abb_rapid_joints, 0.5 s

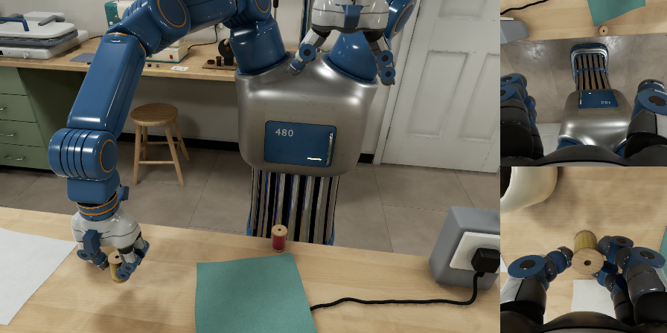R joints 19 75 13 43 -36 62 -89, 631 -301 79, 0 0 -100, 0 100 0, 20, tips 0 -22 115, 16 24 118, -16 18 117. L joints -30 26 -8 98 -17 65 121, 445 52 384, 0 0 -100, 0 -100 0, 115, tips 0 72 116, 15 -71 117, -15 -71 117. Torso joints 330. Camera 1030 -7 569, -82 -12 -55, -15 99 1
T_ROB_R: MoveAbsJ [18.8,75.1,12.5,42.9,-36.3,61.6,-88.6], vmax, fine, tool0;
T_ROB_R: g_MoveTo 20.2;
T_ROB_R: Set_thumb [0.0,-21.8,115.5];
T_ROB_R: Set_index [16.3,24.2,117.7];
T_ROB_R: Set_middle [-15.9,17.9,116.8];
T_ROB_L: MoveAbsJ [-29.6,26.0,-7.5,97.7,-16.7,65.4,120.8], vmax, fine, tool0;
T_ROB_L: g_MoveTo 114.6;
T_ROB_L: Set_thumb [0.0,72.0,115.6];
T_ROB_L: Set_index [15.2,-70.7,117.3];
T_ROB_L: Set_middle [-15.2,-70.7,117.3];
Set_torso [330.0];

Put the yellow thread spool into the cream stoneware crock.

T_ROB_R: MoveAbsJ [18.6,66.7,12.8,50.4,-35.5,63.1,-87.6], vmax, fine, tool0;
T_ROB_R: g_MoveTo 5.4;
T_ROB_R: Set_thumb [0.0,-15.8,112.5];
T_ROB_R: Set_index [13.4,17.1,114.6];
T_ROB_R: Set_middle [-13.9,13.9,114.8];
